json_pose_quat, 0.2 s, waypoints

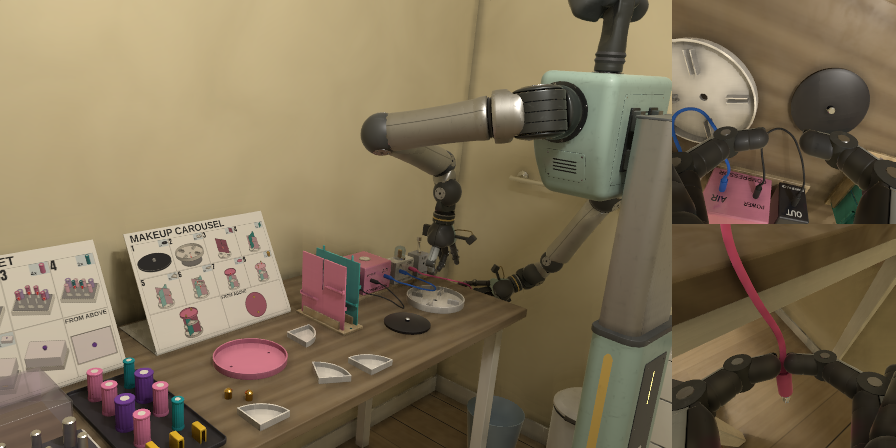R 487 -209 715, 48 76 -44, 87 -48 12, 1, tips 0 -12 128, 23 91 138, 0 7 130, -23 92 138. L 384 124 922, 3 1 -100, -33 94 0, 22, tips 0 21 129, 23 -103 129, 0 -19 130, -23 -102 129. Base. Camera -628 1398 1492, 72 -64 -27, -65 -76 6
{"right": {"position": [0.487, -0.209, 0.715], "rotation": [0.223, -0.716, -0.457, -0.479], "gripper": 0.001, "thumb": [0.000, -0.012, 0.128], "index": [0.023, 0.091, 0.138], "middle": [0.000, 0.007, 0.130], "ring": [-0.023, 0.092, 0.138]}, "left": {"position": [0.384, 0.124, 0.922], "rotation": [0.013, -0.168, 0.986, 0.003], "gripper": 0.022, "thumb": [0.000, 0.021, 0.129], "index": [0.023, -0.103, 0.129], "middle": [0.000, -0.019, 0.130], "ring": [-0.023, -0.102, 0.129]}, "base": [0.000, 0.000, 0.000]}

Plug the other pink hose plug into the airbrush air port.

{"right": {"position": [0.487, -0.213, 0.730], "rotation": [0.216, -0.725, -0.481, -0.442], "gripper": 0.000, "thumb": [0.000, -0.008, 0.126], "index": [0.023, 0.084, 0.142], "middle": [0.000, 0.000, 0.126], "ring": [-0.023, 0.089, 0.140]}, "left": {"gripper": 0.023, "thumb": [0.000, 0.022, 0.130]}}
